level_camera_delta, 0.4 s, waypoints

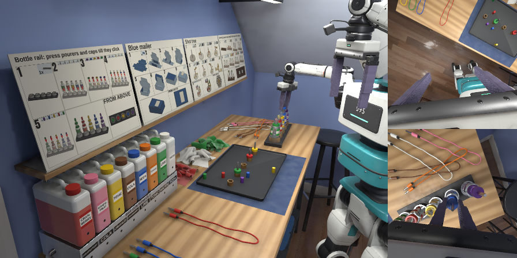R 567 506 1799, -4 100 8, 87 0 50, 30. L 456 211 855, 0 100 0, -12 0 99, 128. Base. Camera 1548, 0 34 94, 100 0 0

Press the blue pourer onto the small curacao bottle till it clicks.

R500490500499500500491 L500499501 B500500500
